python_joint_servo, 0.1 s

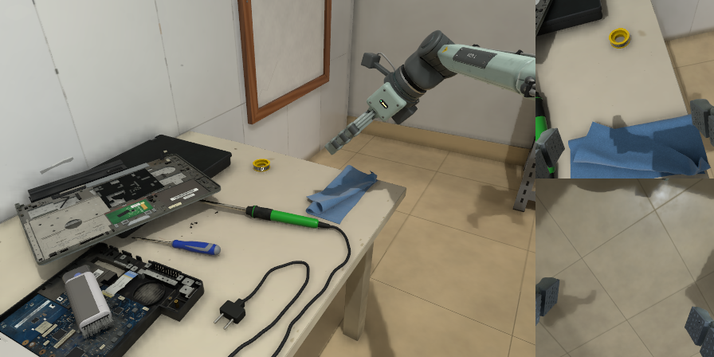R joints 100 5 -85 75 -82 98 -108, 548 90 189, 0 0 -100, 0 100 0, 116. L joints 29 94 -34 102 54 -62 -113, 535 650 130, 46 48 -74, 72 -70 0, 116. Torso joints 19. Camera -154 906 465, 85 -12 -50, -17 -98 -5
right.servo_j([1.737, 0.081, -1.490, 1.316, -1.433, 1.702, -1.892])
right.gripper.move(0.116)
left.servo_j([0.498, 1.649, -0.600, 1.773, 0.947, -1.090, -1.977])
left.gripper.move(0.116)
torso.move(0.019)

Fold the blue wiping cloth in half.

left.servo_j([0.567, 1.556, -0.497, 1.588, 1.106, -1.237, -2.265])
